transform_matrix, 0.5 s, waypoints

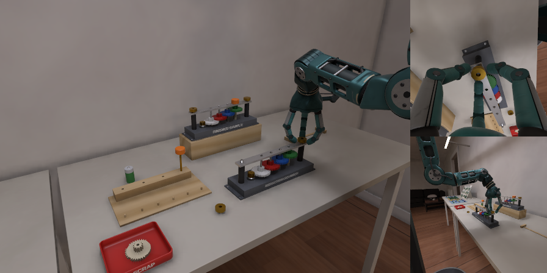R 411 -57 907, 0 0 -100, -69 73 0, 34, tips 0 -26 153, 22 13 152, -22 13 152. Base. Camera -151 546 1257, 83 -39 -40, -44 -90 -3
matrix: -0.726 -0.687 -0.005 0.411 -0.687 0.726 -0.002 -0.057 0.005 0.002 -1.000 0.907; gripper: 0.034; thumb: 0.000 -0.026 0.153; index: 0.022 0.013 0.152; middle: -0.022 0.013 0.152
base: 0.000 0.000 0.000

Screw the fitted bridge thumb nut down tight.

matrix: -0.342 -0.940 0.000 0.411 -0.940 0.342 -0.003 -0.059 0.003 -0.001 -1.000 0.907; thumb: 0.000 -0.025 0.153; index: 0.022 0.013 0.153; middle: -0.021 0.012 0.152
base: 0.000 0.000 0.001
